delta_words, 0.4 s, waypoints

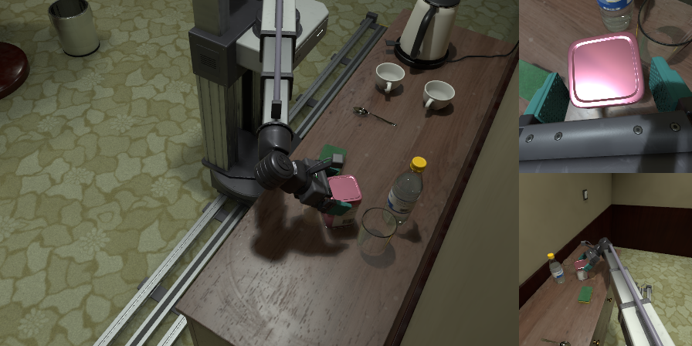R 195 844 618, 82 56 14, 17 0 -99, 94. Camera 954, 2 78 62, 100 -2 0

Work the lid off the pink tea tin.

R down 49 tipright 1
